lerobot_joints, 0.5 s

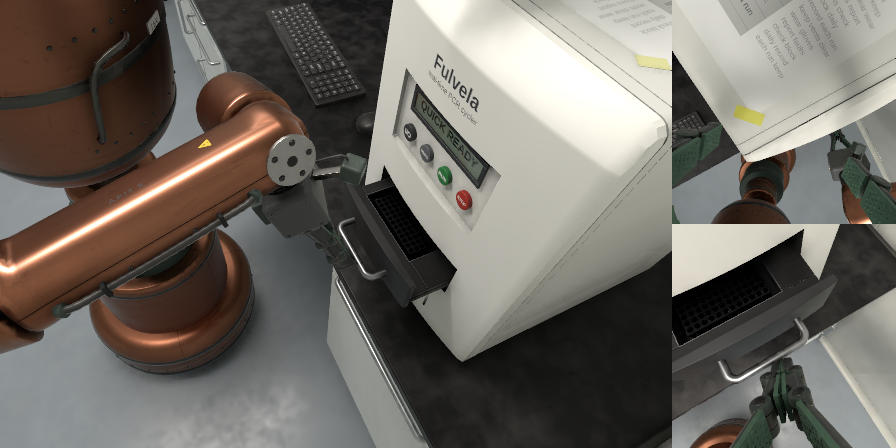R joints 62 58 -50 104 -115 79 -154, 610 -168 957, 41 10 -91, 47 -88 11, 0. L joints 118 29 -63 54 105 -115 57, 644 21 1319, 0 0 -100, 0 -100 0, 138. Torso joints 406. Camera 692 -489 1497, -16 56 -81, 94 34 5
{"right_j1.pos": 62.0, "right_j2.pos": 57.7, "right_j3.pos": -50.4, "right_j4.pos": 104.1, "right_j5.pos": -115.3, "right_j6.pos": 79.4, "right_j7.pos": -153.8, "right_grip.pos": 0, "left_j1.pos": 117.5, "left_j2.pos": 28.6, "left_j3.pos": -63.1, "left_j4.pos": 54.2, "left_j5.pos": 105.2, "left_j6.pos": -115.2, "left_j7.pos": 57.2, "left_grip.pos": 100, "t1.pos": 405.5}

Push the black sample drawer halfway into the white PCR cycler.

{"right_j1.pos": 62.3, "right_j2.pos": 57.2, "right_j3.pos": -50.5, "right_j4.pos": 103.6, "right_j5.pos": -115.5, "right_j6.pos": 79.2, "right_j7.pos": -153.9, "right_grip.pos": 1, "left_j1.pos": 117.5, "left_j2.pos": 28.6, "left_j3.pos": -63.1, "left_j4.pos": 54.1, "left_j5.pos": 105.2, "left_j6.pos": -115.2, "left_j7.pos": 57.2, "left_grip.pos": 100, "t1.pos": 405.6}
